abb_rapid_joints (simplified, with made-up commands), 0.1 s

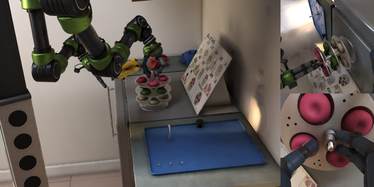R joints -43 31 75 -39 -100 -104, 542 119 1015, -3 1 -100, -74 67 3, 25, tips 0 -22 146, 12 21 147, -12 20 146. L joints 52 -9 107 34 -106 -136, 345 299 985, 18 -92 -35, 30 39 -87, 126, tips 0 75 145, 12 -74 147, -12 -74 147. Torso joints 747. Base. Camera -230 -1378 1704, 38 82 -42, 89 -45 -7
T_ROB_R: MoveAbsJ [-42.9,30.9,74.5,-39.1,-99.7,-103.9], v10, fine, tool0;
T_ROB_R: g_MoveTo 25.2;
T_ROB_R: Set_thumb [0.0,-21.6,145.7];
T_ROB_R: Set_index [11.5,21.1,146.9];
T_ROB_R: Set_middle [-11.5,20.4,146.4];
T_ROB_L: MoveAbsJ [51.6,-8.7,107.2,34.2,-105.7,-136.3], v10, fine, tool0;
T_ROB_L: g_MoveTo 126.1;
T_ROB_L: Set_thumb [0.0,75.2,145.4];
T_ROB_L: Set_index [11.5,-74.1,146.5];
T_ROB_L: Set_middle [-11.5,-74.1,146.5];
Set_torso [747.3];
Set_base [0.0,0.0,0.0];

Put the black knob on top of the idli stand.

T_ROB_R: MoveAbsJ [-42.9,30.9,74.9,-39.2,-100.0,-104.1], v20, fine, tool0;
T_ROB_R: g_MoveTo 25.1;
T_ROB_R: Set_thumb [0.0,-21.9,145.7];
T_ROB_R: Set_index [11.5,20.2,146.9];
T_ROB_R: Set_middle [-11.5,20.5,146.3];
